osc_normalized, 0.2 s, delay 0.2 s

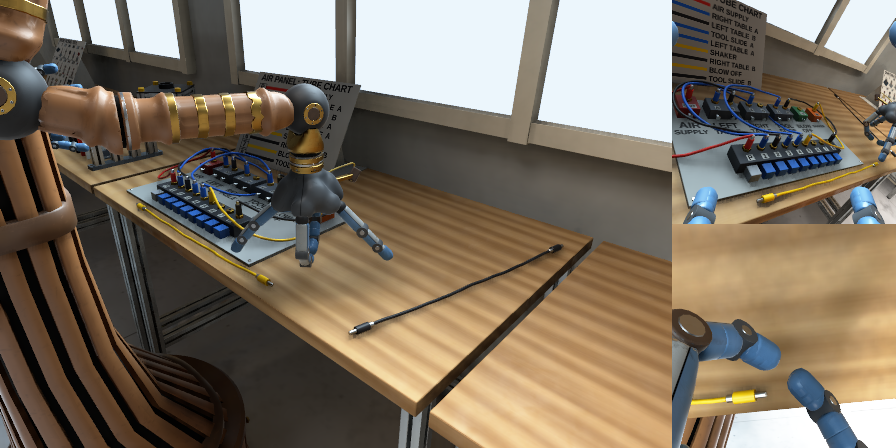R 291 -409 49, 1 0 -100, -78 -62 0, 16, tips 0 -17 163, 145 0 158, 0 18 163, -143 0 159. L 122 296 244, 84 -55 2, -19 -26 95, 195, tips 0 110 179, 110 0 179, 0 -109 179, -109 0 179. Camera -220 -1006 505, 63 64 -44, 72 -70 0

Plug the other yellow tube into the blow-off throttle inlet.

[-0.100, 0.109, -0.002, -0.003, -0.002, -0.177, 0.84, 0.000, 0.000, 0.000, 0.000, 0.000, 0.000, 0.000, 0.000, 0.000, 0.000, 0.000, 0.000, -0.003, 0.002, 0.000, 0.000, 0.000, 0.000, -1.00, 0.000, 0.000, 0.000, 0.000, 0.000, 0.000, 0.000, 0.000, 0.000, 0.000, 0.000, 0.000]
